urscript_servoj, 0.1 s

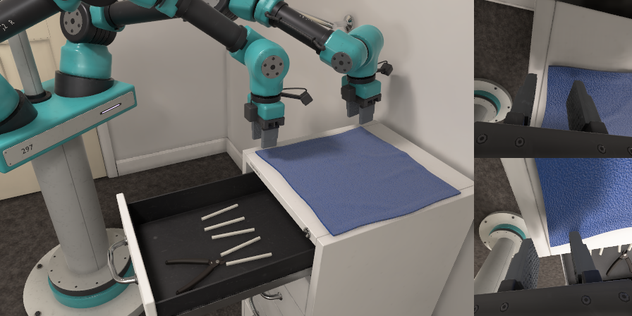R joints -31 68 70 -24 54 -9, 699 126 158, 2 -3 -100, 82 -57 3, 39. L joints 4 70 40 -28 64 62, 862 359 165, 11 10 -99, 83 -56 3, 39. Camera 1074 -598 624, -45 71 -54, 85 53 0
servoj([-0.5378, 1.1938, 1.2223, -0.4114, 0.9507, -0.1562]) # right
rq_move(149) # right
servoj([0.0620, 1.2150, 0.7016, -0.4953, 1.1223, 1.0880]) # left
rq_move(149) # left

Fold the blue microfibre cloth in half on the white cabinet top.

servoj([-0.5325, 1.2053, 1.2217, -0.4160, 0.9360, -0.1532]) # right
servoj([0.0659, 1.2287, 0.6926, -0.4978, 1.1138, 1.0864]) # left
